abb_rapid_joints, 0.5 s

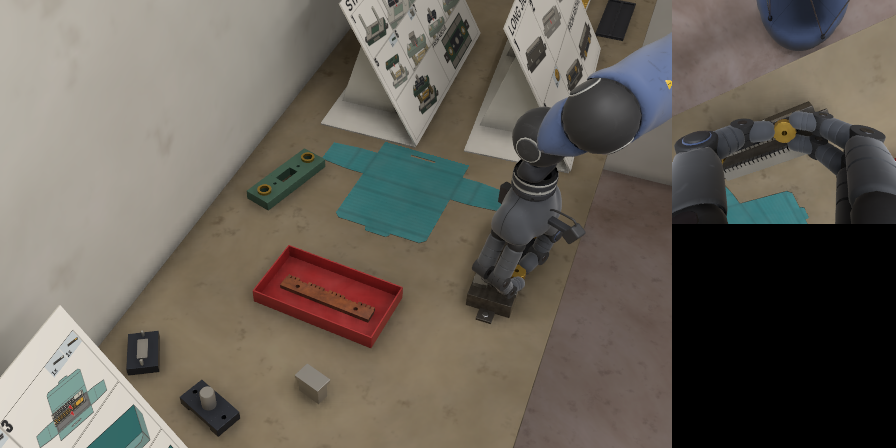R joints 150 37 -111 131 -71 46 99, 493 -137 44, 0 0 -100, 11 99 0, 15, tips 0 -22 159, 15 15 160, -15 15 161. Torso joints 236. Base. Camera 86 670 987, 50 -52 -69, -73 -69 -1
MoveAbsJ [150.2,36.9,-111.4,130.8,-71.4,46.4,99.0], vmax, fine, tool0;
g_MoveTo 14.9;
Set_thumb [0.0,-22.0,158.6];
Set_index [15.2,15.1,160.3];
Set_middle [-15.2,15.5,160.5];
Set_torso [236.3];
Set_base [0.0,0.0,0.0];

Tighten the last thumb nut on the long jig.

MoveAbsJ [150.2,37.0,-111.4,130.9,-71.5,46.4,98.6], vmax, fine, tool0;
g_MoveTo 31.2;
Set_thumb [0.0,-28.3,158.1];
Set_index [15.2,26.0,159.7];
Set_middle [-15.2,26.0,160.1];
Set_base [-0.1,0.1,0.0];
